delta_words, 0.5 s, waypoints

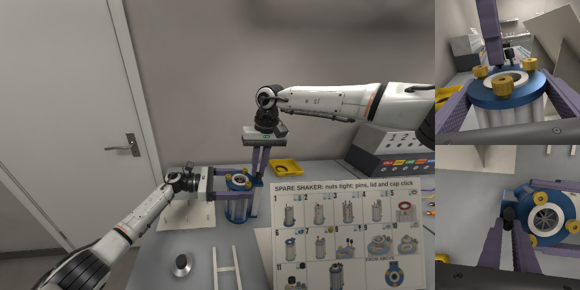R 143 337 411, 0 100 0, -100 0 2, 15. L 102 373 397, 100 0 0, 0 0 -100, 100. Base. Camera 537, 0 48 88, 100 0 0

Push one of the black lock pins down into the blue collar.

R down 18 away 1 tipaway 0 close 6 L left 1 away 1 tipaway 0 close 10 B500500500
